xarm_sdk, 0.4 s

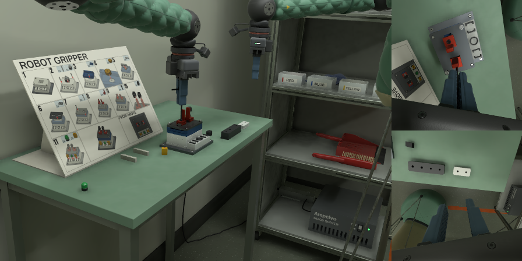R 666 -54 991, 0 0 -100, 68 -73 0, 30. L 659 249 942, 0 0 -100, -99 15 0, 3. Base. Camera -243 906 1224, 74 -59 -32, -61 -79 4
right.set_servo_cartesian([666.3, -53.9, 990.8, 179.8, -0.1, 42.8])
right.set_gripper_position(233)
left.set_servo_cartesian([658.6, 248.8, 941.7, -180.0, 0.2, -98.4])
left.set_gripper_position(26)
base.move(0.0, 0.0, 0.0)

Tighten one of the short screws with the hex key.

right.set_servo_cartesian([666.5, -54.0, 990.8, 179.9, -0.1, 42.8])
left.set_servo_cartesian([658.8, 248.8, 942.5, -180.1, 0.1, -86.3])
left.set_gripper_position(0)
